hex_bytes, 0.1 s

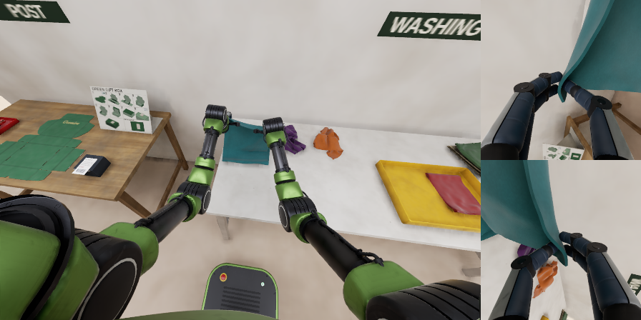R 169 606 695, 19 40 90, 8 -92 39, 0, tips 0 -8 146, 12 6 148, -12 8 148. L -67 580 741, 16 41 90, -7 91 -40, 0, tips 0 10 146, 12 -6 148, -12 -8 148. Base. Head 8 52. Camera 861, 0 79 61, 100 0 0

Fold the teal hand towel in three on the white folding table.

7F97F9815800800800FFF80080080080080080080080080080380E813800800800FFF800800800800800800800800800800800800800800
